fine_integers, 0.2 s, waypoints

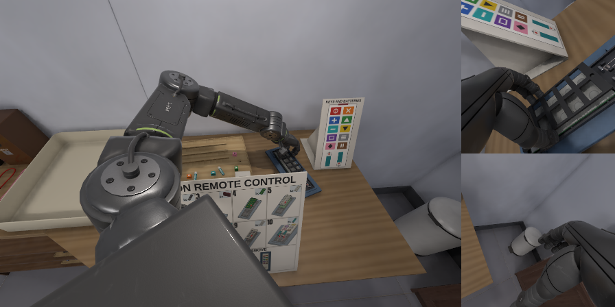R 505 -161 380, 0 0 -100, 100 0 0, 81, tips 13 -10 103, 18 89 104, 3 89 105, -11 90 102, -24 88 86. L 559 298 45, 0 0 -100, -96 27 0, 45, tips 13 -10 104, 21 -68 105, 5 -68 105, -9 -35 47, -18 -35 43. Base. Head 53 49. Camera 101 62 599, 39 52 -76, 80 -61 0
50523,-16055,37968,-22226,-22193,22,8060,1254,-1028,10332,1775,8899,10427,330,8948,10526,-1055,8990,10218,-2367,8784,8576,55854,29847,4477,-19042,24985,-16,4523,1256,-1026,10444,2052,-6797,10517,502,-6820,10509,-856,-3524,4709,-1842,-3543,4289,0,0,0,9204,8609

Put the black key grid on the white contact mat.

50550,-16075,37945,-22219,-22187,29,8060,1253,-1026,10332,1776,8898,10428,330,8947,10526,-1056,8989,10218,-2368,8783,8577,55867,29834,4476,-19028,24961,15,3065,1363,-2610,10242,1944,-6038,10445,485,-6083,10388,-864,-3537,4682,-1811,-3550,4299,5,25,4,9202,8609
